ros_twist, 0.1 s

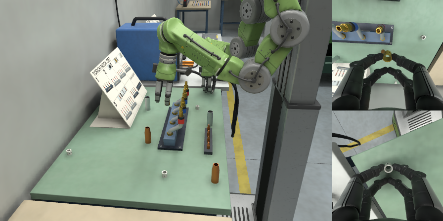R 203 -424 17, -7 3 -100, 34 94 0, 14, tips 18 -13 147, 18 17 147, -18 6 146, -18 -6 146. L 382 136 209, 14 0 -99, -2 100 0, 14, tips 18 14 146, 18 -16 146, -18 -5 145, -18 6 145. Base. Camera 230 1089 652, 13 -88 -45, -99 -13 -3

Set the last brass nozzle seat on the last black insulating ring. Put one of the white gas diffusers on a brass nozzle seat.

right_twist: {linear: {x: 0.000, y: 0.000, z: 0.000}, angular: {x: 0.00, y: 0.00, z: 0.00}}
right_gripper: {position: 0.000}
right_thumb: {thumb_x: 0.000, thumb_y: 0.000, thumb_z: 0.000}
right_index: {index_x: 0.000, index_y: 0.000, index_z: 0.000}
right_middle: {middle_x: 0.000, middle_y: 0.000, middle_z: 0.000}
right_ring: {ring_x: 0.000, ring_y: 0.000, ring_z: 0.000}
left_twist: {linear: {x: -0.096, y: -0.047, z: -0.002}, angular: {x: -0.01, y: -0.02, z: -0.09}}
left_gripper: {position: 0.001}
left_thumb: {thumb_x: 0.000, thumb_y: 0.000, thumb_z: 0.000}
left_index: {index_x: 0.000, index_y: 0.000, index_z: 0.000}
left_middle: {middle_x: 0.000, middle_y: 0.000, middle_z: 0.000}
left_ring: {ring_x: 0.000, ring_y: 0.000, ring_z: 0.000}
cmd_vel: {linear: {x: 0.000, y: 0.000}, angular: {z: 0.00}}
